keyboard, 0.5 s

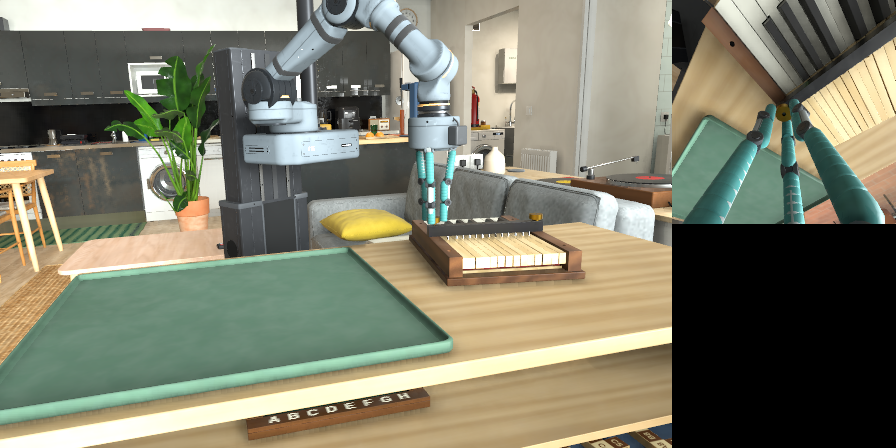R 192 207 1003, 0 100 -1, 99 0 12, 26. Base. Camera 303, -1 21 98, 100 4 0

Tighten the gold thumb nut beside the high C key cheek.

> d1 s1 e50 x8
